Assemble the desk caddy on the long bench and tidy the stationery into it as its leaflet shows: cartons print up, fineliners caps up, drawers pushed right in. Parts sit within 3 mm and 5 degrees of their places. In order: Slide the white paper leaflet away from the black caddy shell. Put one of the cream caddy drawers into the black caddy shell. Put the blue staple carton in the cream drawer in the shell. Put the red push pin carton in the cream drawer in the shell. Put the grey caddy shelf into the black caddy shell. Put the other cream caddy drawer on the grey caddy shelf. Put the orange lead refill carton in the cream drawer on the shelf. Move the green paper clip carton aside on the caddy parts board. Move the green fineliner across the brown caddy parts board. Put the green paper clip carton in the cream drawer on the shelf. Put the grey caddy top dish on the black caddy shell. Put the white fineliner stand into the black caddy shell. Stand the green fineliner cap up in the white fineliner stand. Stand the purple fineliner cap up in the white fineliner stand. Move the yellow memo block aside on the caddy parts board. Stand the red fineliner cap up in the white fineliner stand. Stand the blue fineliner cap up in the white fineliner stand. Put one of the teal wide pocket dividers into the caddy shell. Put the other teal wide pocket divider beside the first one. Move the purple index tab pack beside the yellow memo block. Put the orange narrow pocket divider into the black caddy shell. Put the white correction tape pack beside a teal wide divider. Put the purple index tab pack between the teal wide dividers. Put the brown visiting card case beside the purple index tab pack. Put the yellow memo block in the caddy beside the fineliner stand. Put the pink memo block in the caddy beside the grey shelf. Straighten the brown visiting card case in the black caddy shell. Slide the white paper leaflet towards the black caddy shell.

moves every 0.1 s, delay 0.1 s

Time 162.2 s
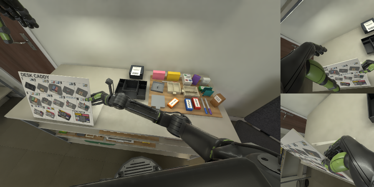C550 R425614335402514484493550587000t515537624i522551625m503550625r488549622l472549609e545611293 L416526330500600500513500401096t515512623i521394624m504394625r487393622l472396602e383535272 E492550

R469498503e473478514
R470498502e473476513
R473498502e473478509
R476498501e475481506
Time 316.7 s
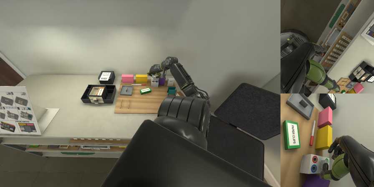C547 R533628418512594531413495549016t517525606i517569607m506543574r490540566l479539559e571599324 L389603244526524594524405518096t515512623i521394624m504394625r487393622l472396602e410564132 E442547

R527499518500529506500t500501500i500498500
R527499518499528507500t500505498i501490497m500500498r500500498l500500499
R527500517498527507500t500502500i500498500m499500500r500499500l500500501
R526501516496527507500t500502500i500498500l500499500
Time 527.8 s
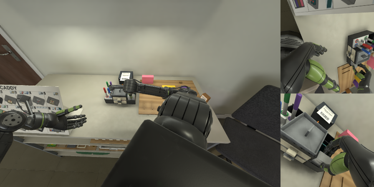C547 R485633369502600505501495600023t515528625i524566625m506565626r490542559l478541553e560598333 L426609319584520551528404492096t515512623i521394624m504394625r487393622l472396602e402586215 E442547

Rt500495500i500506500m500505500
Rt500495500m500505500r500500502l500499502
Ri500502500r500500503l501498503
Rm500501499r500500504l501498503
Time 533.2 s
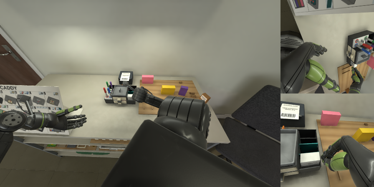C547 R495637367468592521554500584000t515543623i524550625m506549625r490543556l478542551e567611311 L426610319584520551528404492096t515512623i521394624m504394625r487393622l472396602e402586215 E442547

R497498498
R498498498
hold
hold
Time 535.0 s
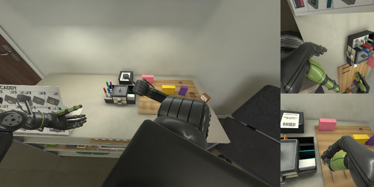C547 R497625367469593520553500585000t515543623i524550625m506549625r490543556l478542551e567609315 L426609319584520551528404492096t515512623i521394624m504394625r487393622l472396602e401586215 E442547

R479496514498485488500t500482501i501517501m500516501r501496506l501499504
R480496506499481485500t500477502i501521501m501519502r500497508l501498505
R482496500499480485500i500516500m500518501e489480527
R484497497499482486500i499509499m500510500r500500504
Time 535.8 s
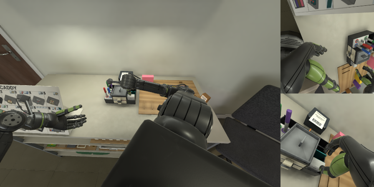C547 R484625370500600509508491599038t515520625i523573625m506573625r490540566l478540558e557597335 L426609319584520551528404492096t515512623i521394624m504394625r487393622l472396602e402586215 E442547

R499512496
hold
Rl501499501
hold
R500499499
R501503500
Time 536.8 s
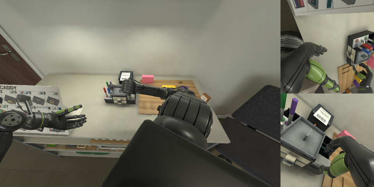C547 R484632370500600509507491599038t515520625i523573625m506573625r490540566l479539560e558599333 L426609319584520551528404492096t515512623i521394624m504394625r487393622l472396602e402586215 E442547

hold
R500499499500500500500
hold
Rt500506500i500496501m500495500
hold
R501499498t500506500i500496500m500495500
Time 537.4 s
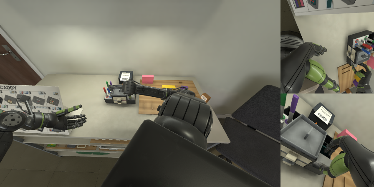C547 R484634370500600509507491599036t515521625i523573625m506572625r490540566l479539560e558600333 L426609319584520551528404492096t515512623i521394624m504394625r487393622l472396602e402586215 E442547

Rt500506500i500493500m500495500
Rt500506500i500493500m500495500
Rt500500499m500495500
Ri500496499m500499499
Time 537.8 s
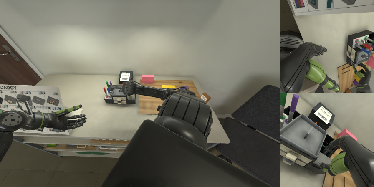C547 R484634370500600509506491599023t515527625i523565626m506565626r490540566l479539560e559600333 L426609319584520551528404492096t515512623i521394624m504394625r487393622l472396602e402586215 E442547

Rt500507498m500498499
Rt501514498i500496499m500497499r500500497l500500498
Rm500496499
Rt501511498r500500497l501500497
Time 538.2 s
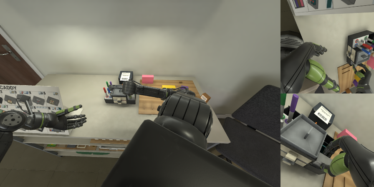C547 R485634370500600509507491599021t515528625i524564626m506564625r490540564l479539559e559600332 L426609319584520551528404492096t515512623i521394624m504394625r487393622l472396602e402586215 E442547

Ri499495498m500495498r500500497
R500498499r500500497l501501497
R500497499r500500497
R500496498
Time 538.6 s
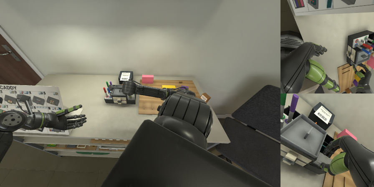C547 R484634370501600509507491599021t515528625i524564625m507564625r490540561l479540555e559600333 L426609319584520551528404492096t515512623i521394624m504394625r487393622l472396602e402586215 E442547

Rr500501497l500500498
R500498497
R500498496
Rr499501498l500501498
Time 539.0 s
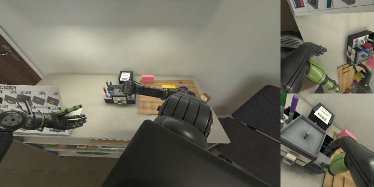C547 R484633370501600509507491599021t515528625i524564625m507565626r491541558l479540553e558600333 L426609319584520551528404492096t515512623i521394624m504394625r487393622l472396602e401586215 E442547

hold
R500499498
Rm499494497r500502499l500501499
hold
R500499497
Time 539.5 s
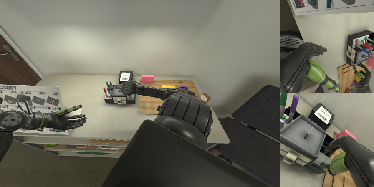C547 R484633369500600509507491599021t515529625i524564625m506565625r490542556l478541551e558600332 L426609318584520551528404492096t515512623i521394624m504394625r487393622l472396602e401586215 E442547

R500499496
R500500496
hold
R501501497
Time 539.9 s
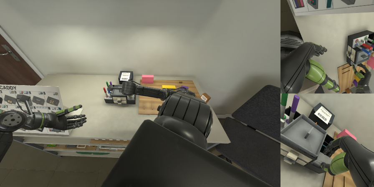C547 R484633369500600509507491599021t515529625i524565625m506566625r490543556l478542551e558600332 L426609318584520551528404492096t515512623i521394624m504394625r487393622l472396602e401586215 E442547

hold
R500500497
hold
Rt501506498i499496499m500494498
Rt500502500i500499500m500498500
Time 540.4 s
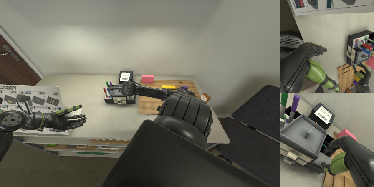C547 R484633369500600509507491599021t515529625i524565625m506567625r490543556l478542551e558600332 L426609318584520551528404492096t515512623i521394624m504394625r487393622l472396602e401586215 E442547

Rt500499500i500501500m500501500
Rt500498500i500502500m500502500
hold
hold
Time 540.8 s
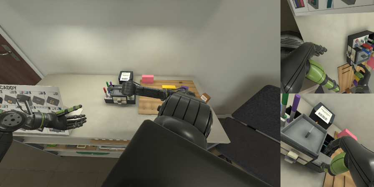C547 R484634369500600509506491599026t514527625i524567626m506569626r490543556l478542551e558600332 L426609319584520551528404492096t515512623i521394624m504394625r487393622l472396602e402586215 E442547

hold
hold
Rt500493500i500505500m500504500r500499504l500499503
Rt500494500
Rr500498507l501498506
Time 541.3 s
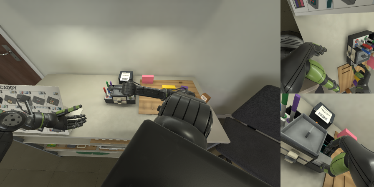C547 R484634369500600509507491599034t514522625i524571626m506572626r490542559l478541553e558600332 L426609319584520551528404492096t515512623i521394624m504394625r487393622l472396602e402586215 E442547

hold
Rr500501503l500500503
Rt501500500r500500502l500500502
R500494499r500500502l500500502
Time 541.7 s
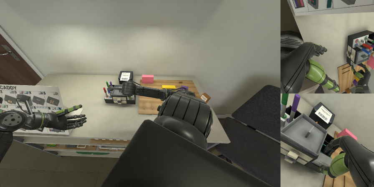C547 R484634369500600509507491599036t514521625i524572626m506573626r490541563l478540557e558600332 L426609319584520551528404492096t515512623i521394624m504394625r487393622l472396602e402586215 E442547

R500486499e498494506
R500479498
R501477498r500499501
R501481498
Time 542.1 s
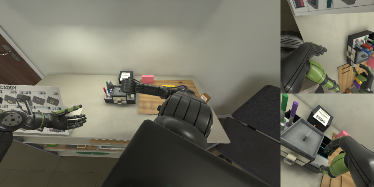C547 R484627369500600509507491599036t515521625i524572626m506573626r490541565l478540559e558598334 L426609319584520551528404492096t515512623i521394624m504394625r487393622l472396602e402586215 E442547

R501491498
hold
hold
R517499504498500500500t500497500i500503500m500502500
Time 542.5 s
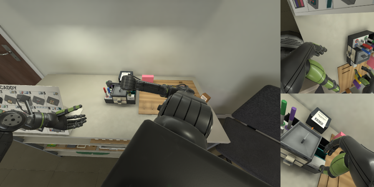C547 R484624368500600509507491599036t515521625i524572626m506573626r490540566l478540559e557597335 L426609319584520551528404492096t515512623i521394624m504394625r487393622l472396602e402586215 E442547

R535498508496500501500
R545497509496500501500
R549498509496501501500
R553498510496501501500
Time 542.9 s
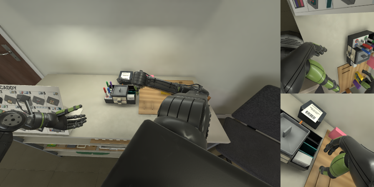C547 R500624372499600503507497600041t515519625i524575626m506575626r490540566l478540559e570592330 L426609319584520551528404492096t515512623i521394624m504394625r487393622l472396602e401586215 E442547

R558497511496501501500
R561497511497502501500
R560497510498503501500
R559497509498504501500
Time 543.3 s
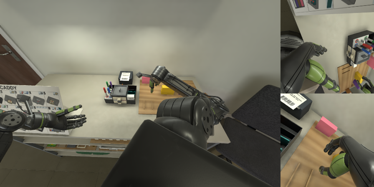C547 R525623377497600497509503600042t515519625i524575626m506575626r490540566l478540559e583595312 L426609319584520551528404492096t515512623i521394624m504394625r487393622l472396602e401586215 E442547

R558496508498504500500e514496472
R557496508499504500500e512494477
R557497510500504499500e507500480
R558498510501505499500e499510484
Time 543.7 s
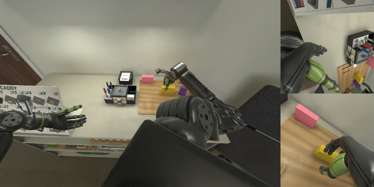C547 R551623381496600494514506599042t515519625i524575626m506575626r490540566l478540559e589595299 L426609319584520551528404492096t515512623i521394624m504394625r487393622l472396602e401586215 E442547

R557498510502505499500e499507487
R553499510503505498500
R547498511503506497500
R538498509503505497500
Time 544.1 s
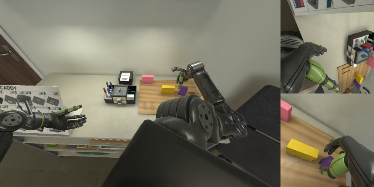C547 R577622387497600498523503597042t515519625i524575626m506575626r490540566l478540559e590596293 L426609319584520551528404492096t515512623i521394624m504394625r487393622l472396602e401586215 E442547

R530498506502504497500
R519498503
hold
R500498499501500499500
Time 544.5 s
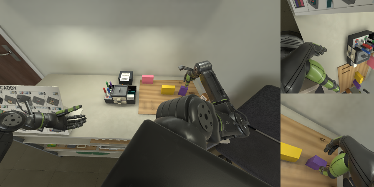C547 R586622389500600499527501596042t515519625i524575626m506575626r490540566l478540559e591595293 L426609319584520551528404492096t515512623i521394624m504394625r487393622l472396602e401586215 E442547

hold
R499499499
R500504498500501500500
R501511497
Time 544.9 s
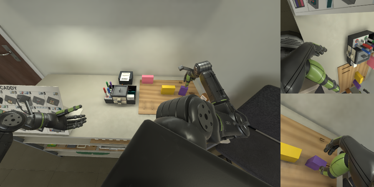C547 R586622389501600500527500596042t515519625i524575626m506575626r490540566l478540559e591595292 L426609319584520551528404492096t515512623i521394624m504394625r487393622l472396602e401586215 E442547

R501518497
R501523498
R500517499
hold
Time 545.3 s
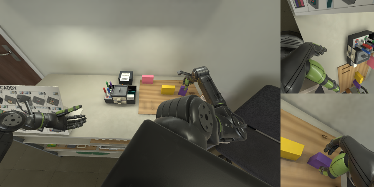C547 R586631388500600500527500596042t515519625i524575626m506575626r490540566l478540559e589598291 L426609319584520551528404492096t515512623i521394624m504394625r487393622l472396602e401586215 E442547

R500500499
hold
Rt500504500i500497500m500497500
Rt500506500i500494500m500494500
Rt500506500
